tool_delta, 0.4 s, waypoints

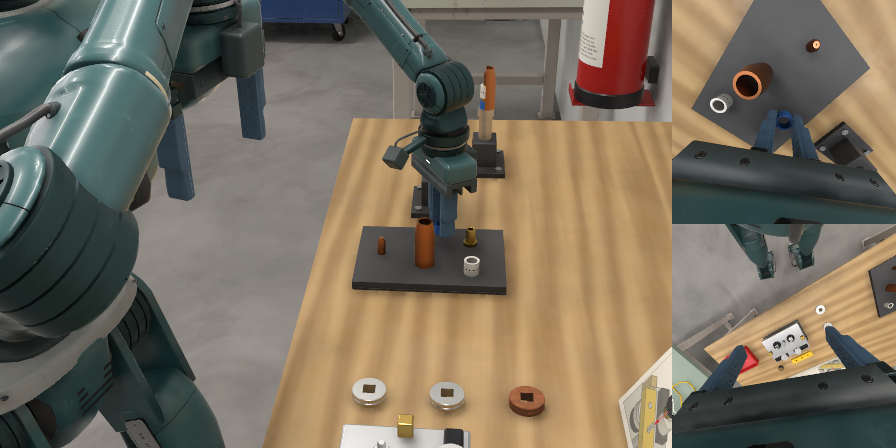R -115 322 673, 0 100 0, 41 0 91, 110. L 124 648 1088, 0 100 0, -36 0 93, 21. Base. Camera 695, -2 51 86, 100 4 0

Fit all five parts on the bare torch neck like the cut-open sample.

R500500500 L487532413500500500494
